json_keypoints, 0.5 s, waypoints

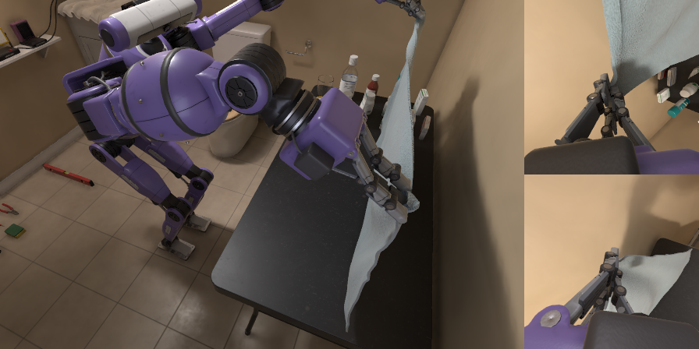R 884 -429 522, 85 0 -52, -52 0 -85, 0. L 883 354 521, 85 0 -52, -52 0 -85, 0. Camera 811 -735 833, -26 64 -72, 93 38 0
{"right": {"points": [781.6, -428.6, 584.9, 889.0, -428.6, 530.5, 878.6, -428.6, 513.5]}, "left": {"points": [780.7, 354.5, 584.2, 877.8, 354.1, 512.9, 888.2, 354.1, 530.0]}}

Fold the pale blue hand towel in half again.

{"right": {"points": [713.7, -422.7, 581.4, 800.7, -423.0, 498.1, 784.5, -422.8, 484.0]}, "left": {"points": [712.5, 362.7, 581.0, 783.2, 362.3, 483.4, 800.1, 362.4, 498.2]}}
